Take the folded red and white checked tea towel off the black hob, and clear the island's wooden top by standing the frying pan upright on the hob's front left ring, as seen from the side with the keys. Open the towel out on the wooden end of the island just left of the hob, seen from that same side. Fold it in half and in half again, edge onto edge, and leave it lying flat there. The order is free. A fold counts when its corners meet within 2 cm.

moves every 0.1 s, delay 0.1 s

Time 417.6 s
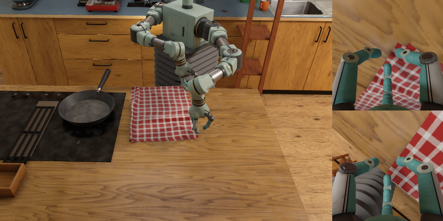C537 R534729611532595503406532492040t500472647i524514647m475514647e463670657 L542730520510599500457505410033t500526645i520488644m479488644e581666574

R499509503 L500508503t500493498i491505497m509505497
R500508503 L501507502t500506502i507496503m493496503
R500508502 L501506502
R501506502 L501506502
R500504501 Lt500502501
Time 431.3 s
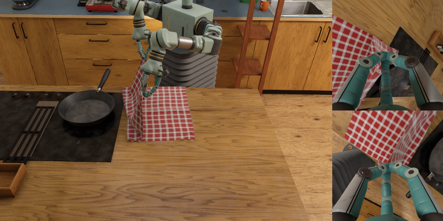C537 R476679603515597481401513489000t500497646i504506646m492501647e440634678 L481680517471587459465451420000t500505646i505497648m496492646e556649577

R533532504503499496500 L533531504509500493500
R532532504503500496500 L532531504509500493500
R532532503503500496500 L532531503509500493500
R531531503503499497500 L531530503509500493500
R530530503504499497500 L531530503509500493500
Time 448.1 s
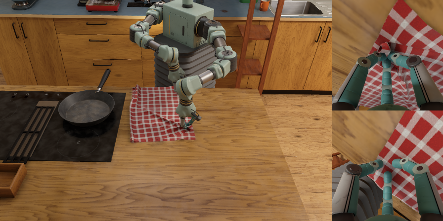C537 R523734605527596503404527491021t500481647i517509646m484509646e462671657 L526734529504600507460508409000t500508647i505494648m496495647e575669573

R499500516
R499500516i498502501m498501501
R499500516
R499500515i497502500
R499501512
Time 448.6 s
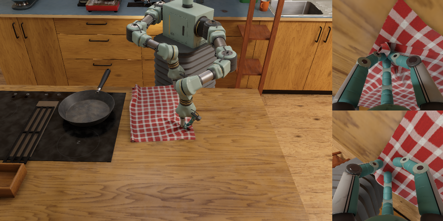C537 R523734611527596502404527490024t500481647i521509648m484510647e457671659 L526734529504600507460508409000t500508647i505494648m496495647e575669573

Ri494503499
Ri494502499m498501500
hold
Ri495502499
Ri495503499 L501502502
Rm498500501 L501498502
Ri495503499 L501494504
L500493510
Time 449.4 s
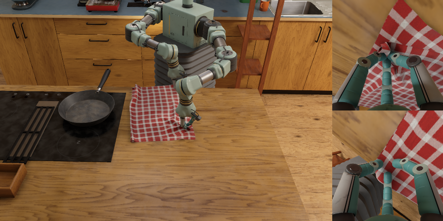C537 R523734613527596502404527490022t500481647i517510646m484510646e456671660 L526734530504600508459508409000t500508647i505494648m496495647e575669573

Ri496502500m498501502 L499493518
Ri498502500 L499497523
L500500521
Ri500501500 L500504514
Ri501500500 L500507507
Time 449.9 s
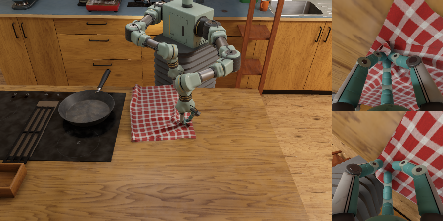C537 R523734613527596503404527491020t500481647i513511646m484509647e456671660 L525733536504600507459508409000t500508647i505494648m496495647e580668574

Ri502499500 L500506503
Ri502499501m497501501
Ri502499501
Ri502499501
hold
R500500502i503500501
R500500506m496502502
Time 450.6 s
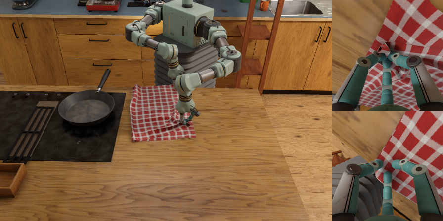C537 R523734613527596503404527491020t500481647i515509646m484509646e456671660 L525734537503600507459508409000t500508647i505494648m496495647e580669574

R500500509
R500500512
R499500513
R499500513
R499500513
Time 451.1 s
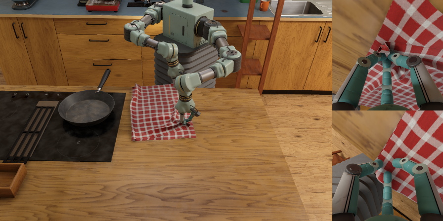C537 R522734616527596503404527491022t500481647i518509647m484509647e454671660 L525734537503600507459508409000t500508647i505494648m496495647e580669574

R499500513m496503501
R499500513i499502500
R500500510
Ri498502500
Ri496502499m500499500
